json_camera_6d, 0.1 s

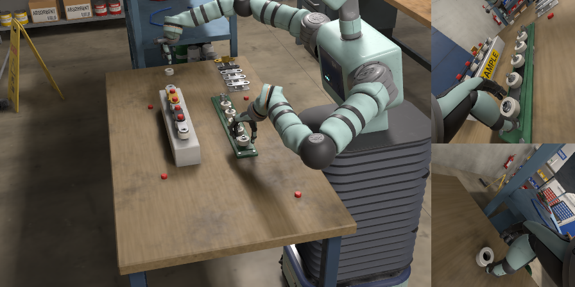R -202 -353 2216, 5 85 53, -36 -48 80, 55, tips 12 6 105, 20 73 106, 5 73 105. L 91 -19 1703, 2 84 54, 84 28 -47, 50, tips 13 -8 105, 20 -70 105, 5 -70 105. Base. Camera 936, -4 -85 -53
{"right": {"position": [-0.202, -0.353, 2.216], "rotation": [-0.933, 0.225, -0.279, -0.356, -0.482, 0.801], "gripper": 0.055, "thumb": [0.012, 0.006, 0.105], "index": [0.020, 0.073, 0.106], "middle": [0.005, 0.073, 0.105]}, "left": {"position": [0.091, -0.019, 1.703], "rotation": [0.545, -0.462, 0.700, 0.838, 0.284, -0.466], "gripper": 0.050, "thumb": [0.013, -0.008, 0.105], "index": [0.020, -0.070, 0.105], "middle": [0.005, -0.070, 0.105]}, "base": [0.000, 0.000, 0.000]}

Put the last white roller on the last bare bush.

{"right": {"position": [-0.202, -0.340, 2.224], "rotation": [-0.969, 0.167, -0.184, -0.244, -0.507, 0.827], "gripper": 0.055, "thumb": [0.012, 0.006, 0.105], "index": [0.020, 0.072, 0.106], "middle": [0.005, 0.073, 0.105]}, "left": {"position": [0.085, -0.037, 1.686], "rotation": [0.546, -0.463, 0.699, 0.838, 0.284, -0.466], "gripper": 0.050, "thumb": [0.013, -0.007, 0.105], "index": [0.020, -0.071, 0.105], "middle": [0.005, -0.070, 0.105]}, "base": [0.000, 0.000, 0.000]}
